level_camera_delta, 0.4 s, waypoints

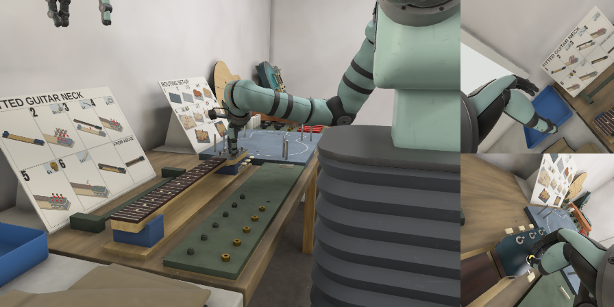R 9 267 1118, -1 100 0, -6 0 100, 7, tips 12 34 101, 20 54 105, 5 54 105. L -227 -61 630, 0 100 0, 94 0 -34, 70, tips 12 2 105, 18 -80 105, 3 -81 105. Base. Camera 329, 0 24 97, 100 0 0

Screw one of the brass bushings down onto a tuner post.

R500504499500500500526t502476504i500504501m501503500 L500500501t500500500i500500500m500500500 B500500500
